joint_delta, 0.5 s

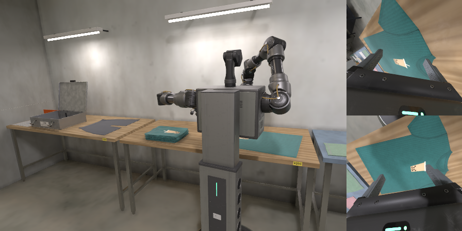R joints 147 -7 -133 101 -28 47 -157, 457 2 339, 0 0 -100, 0 100 0, 110. L joints 75 69 -74 111 -68 24 104, 445 325 158, 0 -60 -80, 52 68 -52, 110. Torso joints 730. Base. Camera -1199 -413 646, 82 53 -23, 54 -84 -6

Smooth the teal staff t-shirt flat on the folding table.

R501501501500500501500500 L689347255528526434361500 T499 B500500500
